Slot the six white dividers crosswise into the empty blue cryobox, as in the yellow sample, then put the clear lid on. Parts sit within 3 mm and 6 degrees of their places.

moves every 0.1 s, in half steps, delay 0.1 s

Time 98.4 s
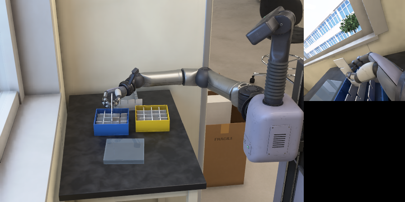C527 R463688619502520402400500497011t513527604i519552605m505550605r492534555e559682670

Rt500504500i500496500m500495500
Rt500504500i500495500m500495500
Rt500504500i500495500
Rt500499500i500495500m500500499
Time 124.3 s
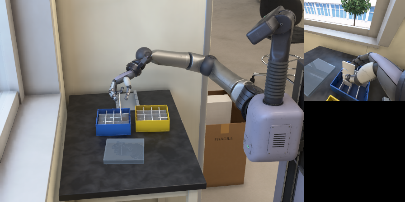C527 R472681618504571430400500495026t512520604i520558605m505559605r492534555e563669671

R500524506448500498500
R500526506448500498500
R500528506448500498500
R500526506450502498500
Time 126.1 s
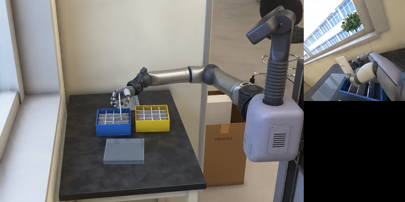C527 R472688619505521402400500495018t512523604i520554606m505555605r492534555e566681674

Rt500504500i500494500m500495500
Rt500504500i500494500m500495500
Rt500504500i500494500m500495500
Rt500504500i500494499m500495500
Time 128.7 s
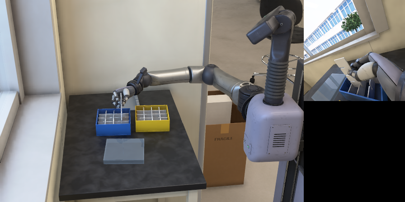C527 R472688619505521402400500495000t512533604i519542605m504543604r492536547e566681674

R502446496516500503500
R504446494528500504500
R503454492538500505500
R501466492545500507500
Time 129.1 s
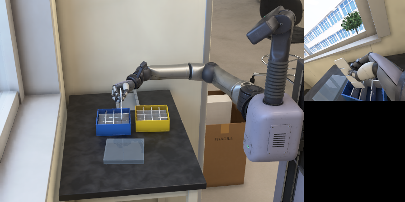C527 R472681619505528404400499494000t512533604i519542605m504543604r492536546e566678674

R501476492549500507500
R501486492549502509500
R501490492549502509500
R503492490549500509500
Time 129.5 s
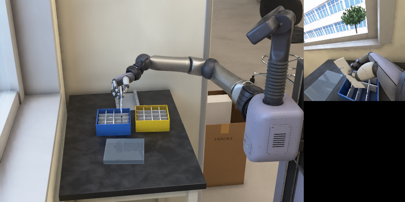C527 R472678618504551414400497494000t512533604i519542605m504543604r492536546e565673673

R501492490549500507500e485480489
R501492490551500506500e489476489
R501492488549500507500e485476487
R503496488549500509500
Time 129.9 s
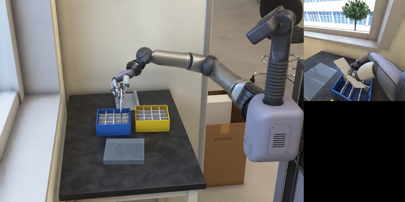C527 R472678617501571430400495493000t512533604i519542605m504543604r492536546e563669671

R503502490549500509500m500489494
R503508490551500506500
R503512490551502506500
R503514488551500506500
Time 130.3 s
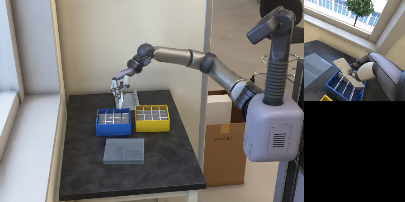C527 R472678617498587451401493491000t512533604i519542605m506543605r492536546e561665670

R503516488549500509500
R503518488549500509500
R501518488549500509500
R503520488549500507500
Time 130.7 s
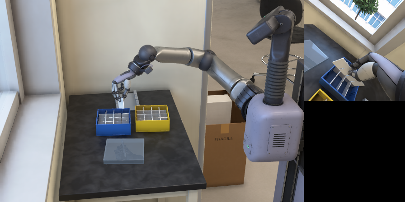C527 R472682616494597476401491489000t512533604i519542605m507543605r492536546e559661667

R503524488549500507500e483484481
R503528488549500507500e481488481
R503530488545500507500
R501526490539500507500
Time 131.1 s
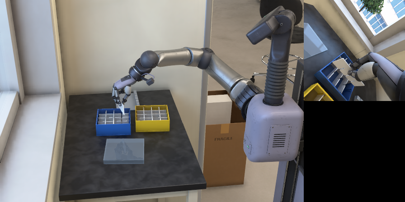C527 R472686615490600502401491487000t512533604i519542605m507543605r492536546e557658664

R501522492530502504500
R502514494520500503500
R502506496
hold
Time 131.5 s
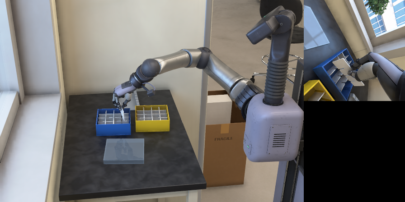C527 R472689615488597520402490486000t512533604i519542605m507543605r492536546e554657662

hold
hold
R502498498500504502500
R500500498498510504500
R500500498496518506500
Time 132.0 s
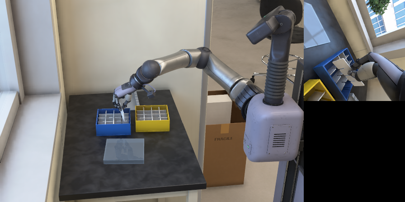C527 R472690615487597522402490486000t512533604i519542605m507543605r492536546e554657661

R500502498494524506500
R500500498494526506500m497488493
R500500498494522504500
R500502498496514504500
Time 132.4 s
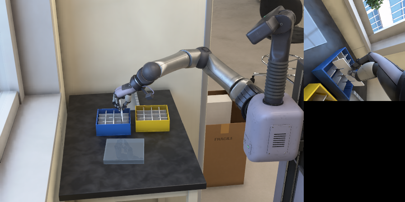C527 R472690614487597521401487497000t512533604i519542605m507543605r492536546e553656661

R502504498498508502500
R502508498
R502510498
R502512498
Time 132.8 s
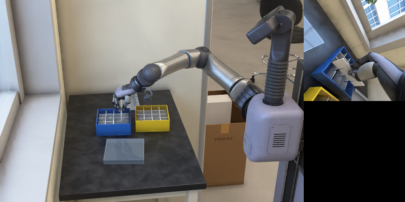C527 R472691614487597520401486503000t512533604i519542605m507543605r492536546e553656660

R502514498
R502514498
R502514498
R500514498t505526487m497487492
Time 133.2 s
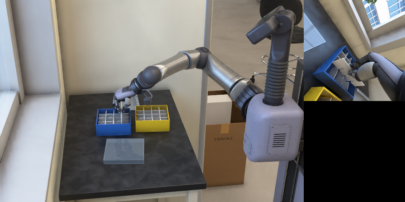C527 R472693614486597520401485503000t511533604i519542605m507543605r492536546e553656660

R500516498
R500516498
R502514498
R502514498
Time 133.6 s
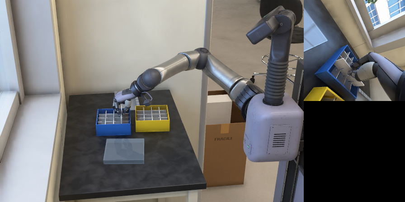C527 R472696614487597520401486503000t512533604i519542605m506543605r492536546e553657660

R502514498
R502514498
R502514498
R502514498
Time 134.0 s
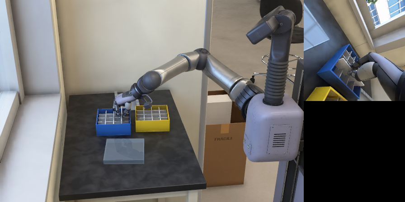C527 R472698614487597520401486503000t512533604i519542605m506543605r492536546e553658661

R500514498
R500514500
R502514500e498512502
R502514500
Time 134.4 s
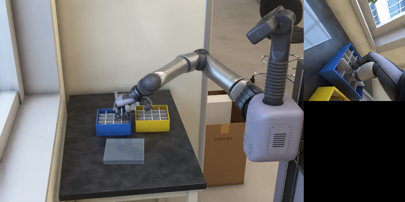C527 R472701614486597520401486503000t512533604i519542605m506543605r492536546e552658661

R502512498
hold
hold
hold
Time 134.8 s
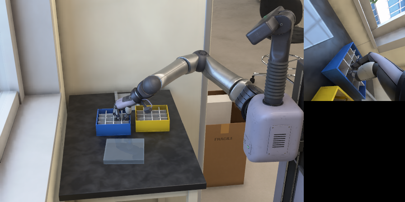C527 R472703614487597520401486503000t512533604i519542605m506543605r492536546e552660661

hold
Rt504521491i497487494m498489494
Rt501508497i499495498m499496498
Rt500499500i500501500m500501500
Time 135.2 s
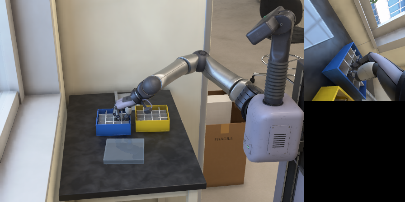C527 R472703614487597520401486503000t512533604i520541605m506543605r492536546e552660661

Rt500498500i499502500m501502500
Rt500498500i500504501m501503500
Rt500497500i499504500m500504500
Rt500496500i499507500m499505500r500499504
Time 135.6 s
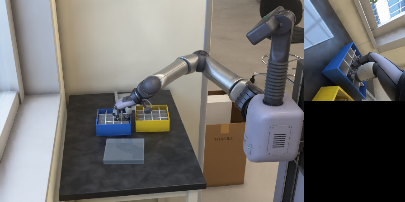C527 R472703614487597520401486503001t512530604i519544606m507545605r492536546e552660661

Rt501498500i500505499
Ri501504500r500499504
Rr500499505
hold
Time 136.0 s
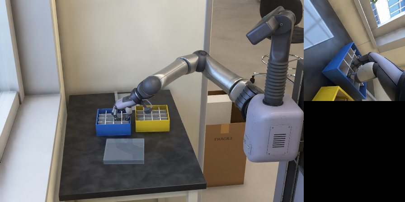C527 R472703614487597520401486503010t512528604i519550605m506550605r492535551e552660661

R502480498r500499504
R502458498r500500502
R504430496
R503412492t500498500i500503500m500503500
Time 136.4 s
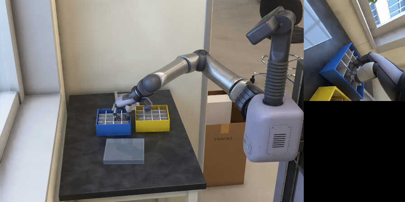C527 R472700614486597520401486503010t513528604i520551605m506550605r492534555e552659661

R503410482502490500500
R498416472502478500500t500496500i500504500m500504500e499476488
R491440463504466500500t500495500i500504500m500504500e495488490
R487468457504458500500
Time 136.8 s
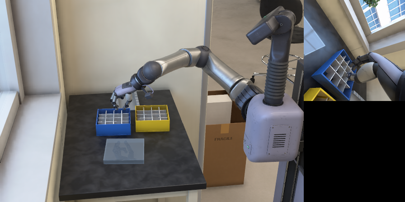C527 R472686612485597520401486497016t512525604i520554605m506554605r492534555e553655659

R485488453506452500500t500494500i500506500m500506500
R483498453506450500500t500497500i500503500m500503500
R483502453506450500500t500493500i500507500m500507500
R483502453506450500500t500497500i500503500m500503500
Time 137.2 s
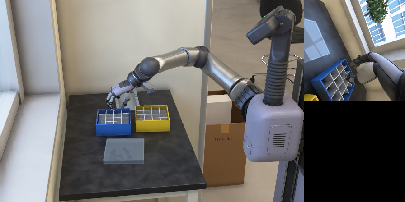C527 R469684605481596519405487472026t512520604i520559605m506559605r492534555e551654658

R483504451504450500500t500492500i500508500m500508500
R483502451504448500500t500497500i500502500m500503500
R483502451504448500500t500491500i500508500m500508500
R483504451504448500500t500497500i500502500m500502500e475516480
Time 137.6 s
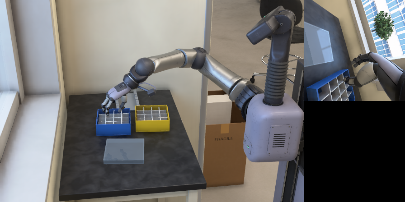C527 R466685597477596516416489447039t512514604i520565605m506566605r492534555e549655656

R483504451506450502500t501491500i500509500m500508500e472518478
R483504453506450500500t501498500i500502500m500502500e470520474
R483502453506450500500t500491500i500509500m500509500
R483504453504448500500t500498500i500502500m500503500
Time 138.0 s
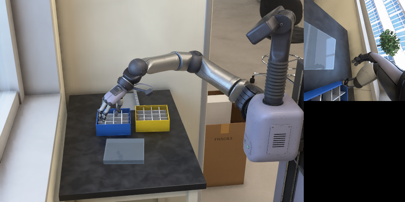C527 R463686590474596512434491426052t513507604i520572606m506572605r492534555e545657652

R483504451504448500500t500491500i500509500m500509500
R483504451504448500500t500497500i500502500m500503500
R483512451506450500500t500491500i500508500m500508500
R483524451506450502500t500497500i500503499m500503500
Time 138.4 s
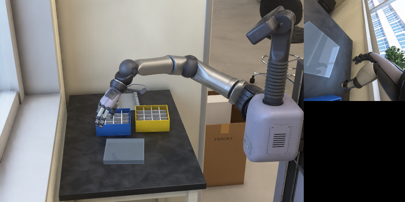C527 R460686583472596506457493410066t513500604i520579606m506579605r492534555e539660646

R480542449506450502500t500494500i500506499m500506500
R480562449504452500500t500497500
R483566455504460500500
R487562463504470500500
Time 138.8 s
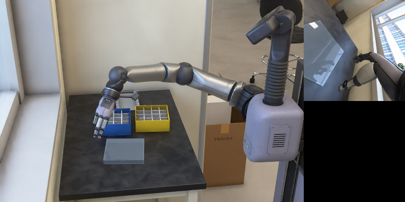C527 R457693575471596502482496402079t512493604i520585605m506585605r492534555e533664637

R494542476502480502500
R499524486
hold
hold
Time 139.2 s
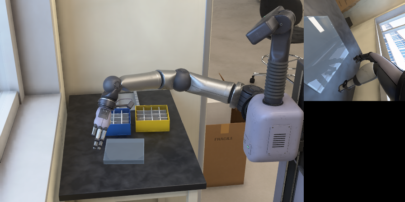C527 R455700571470596499493497400079t512493604i520586605m506585605r492534555e530668632

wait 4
R502496500
hold
hold
R504510498
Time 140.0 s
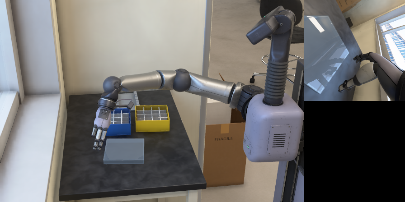C527 R455700571470595499494497400079t512493604i520586605m506585605r492534555e530668631

R504522498e498520506
R506534498500500498500e501520508
R506536500e501522510
R510532499
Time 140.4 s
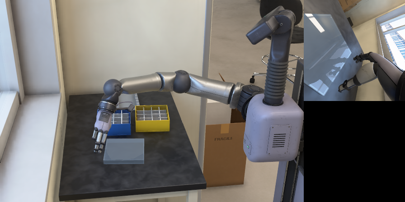C527 R456704571471596499494497400079t512493604i520586605m506585605r492534555e530670632

R516526497500498500500
R524516494500494500500
R534508494500492500500
R550502492500486500500
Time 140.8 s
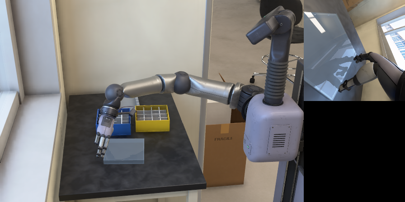C527 R458708571471596499495497400080t512493604i520586605m506585605r492534555e531672634

R568500493500482500500
R582498496500484500500
R590498502e533500564
R595498505
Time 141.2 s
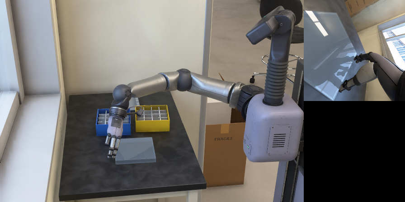C527 R468708570471596496503497400079t512493604i520586605m506585605r492534555e533672641

R597498509
R599498509
R599498509
R599498509
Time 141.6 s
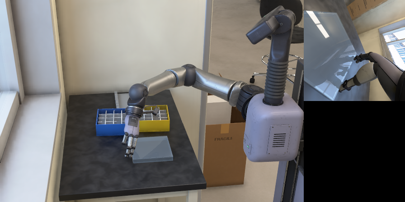C527 R483708572471596496504497400079t512493604i520586605m506585605r492534555e540671651

R597498509e544500549
R597500509
R597500509
R597498509
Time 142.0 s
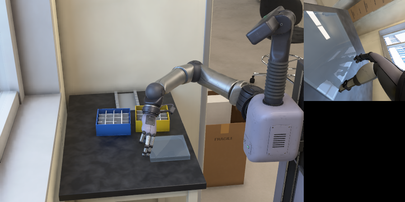C527 R498708574471596496504497400079t512493604i520586605m506585605r492534555e547671659

R595498509
R583500508
R565498505
R536486501
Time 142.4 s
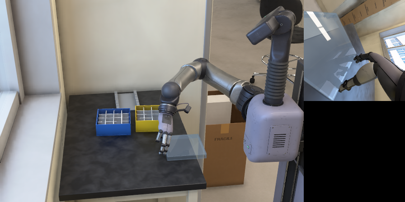C527 R512708575471595496504497400079t512493604i520586605m506585605r492534555e554670665

R512470499t500504500i500495500m499496500
R500450496t500505500
R498434496t500508500i500494500m500492500e493486492
R500420498t500504500i500494500m500495500
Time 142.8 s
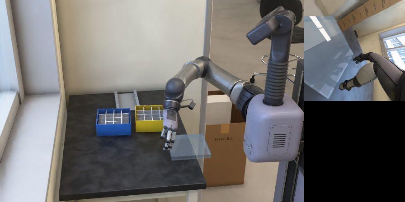C527 R514703576471596496504497400071t513498605i520581605m505582605r492534555e556669667

R504414500t500504500i500494500m500492500
R504426500t500504500i500494500m500495500
R504444498t500504500i500495500m500495500
R504466498t500504500m500497500
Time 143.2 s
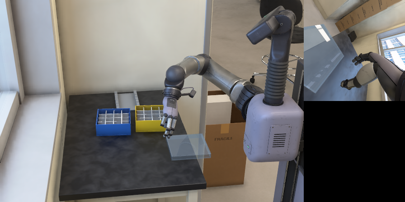C527 R515691576471596496504497400058t513503605i520574605m505574605r492534555e555666665

R502482498t500500499m500499500
Rt500507500i500496500m500497499
Rt500502500i500499500m500499500
Rt500506500i500497500m500497499
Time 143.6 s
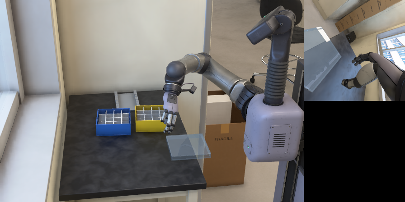C527 R515688576471596496504497400051t513507604i520570605m505571605r492534555e555664665

Rt500499500i500502500m500500501
Rt500499500
Ri500502500m500501500
R500500498
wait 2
R500500498 B497499501
B490497505
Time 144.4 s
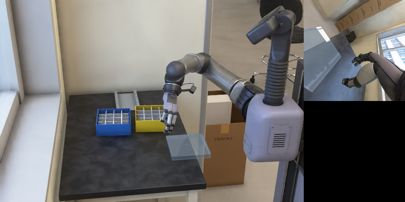C527 R515688576471596496504497400050t513508604i520571605m505571605r492534555e555664665

B479493510
B468490515
B458486520
B450484524
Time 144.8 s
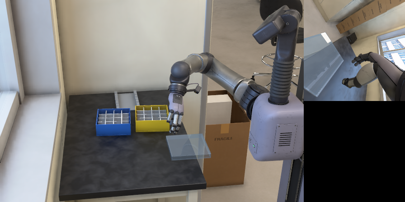C527 R522689576472596495507497400050t513508604i520571605m505571605r492534555e560664666

B444481526
B440480528
B437479530
B437479530
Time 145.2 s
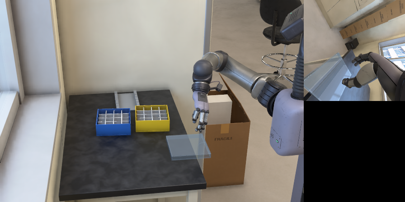C527 R545688578472596493515497401050t513508604i520571605m505571605r492534555e576664672

B439479529
B442480528
B448482525
B456485521
